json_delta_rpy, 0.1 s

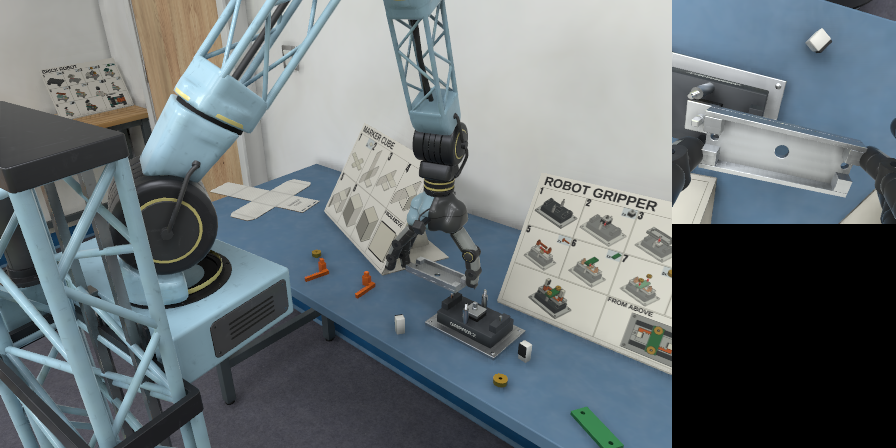R 575 -134 117, 0 1 -100, -7 100 1, 129, tips 0 -79 176, 30 95 176, 0 73 179, -30 96 176. Base. Camera -289 -628 717, 67 60 -44, 64 -77 -6

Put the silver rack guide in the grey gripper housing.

{"arm": {"position": {"x": 0.1, "y": -18.0, "z": -1.9}, "grip": 0.75}}
